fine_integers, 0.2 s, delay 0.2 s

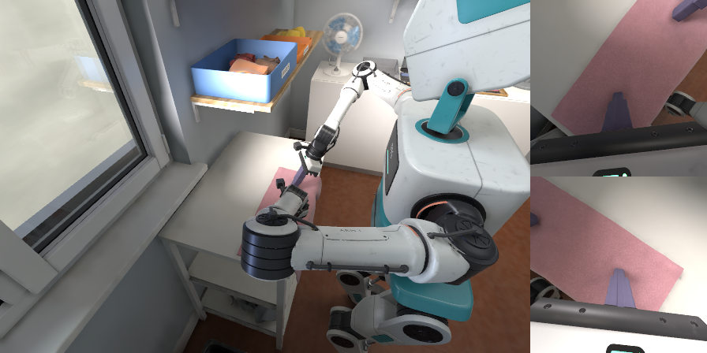R 423 -188 799, 36 17 -92, 43 -90 0, 0. L 417 42 799, 24 -24 -94, -70 -71 0, 0. Base. Camera 254 578 1545, 27 -70 -66, -94 -34 -2
42314,-18751,79929,-29133,-6660,-6104,0,41686,4233,79881,27459,-11300,4823,0,0,0,0

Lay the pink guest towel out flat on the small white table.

45102,-18648,79874,-29124,-6667,-6154,14,44408,4266,79827,27497,-11331,4905,27,3,0,5
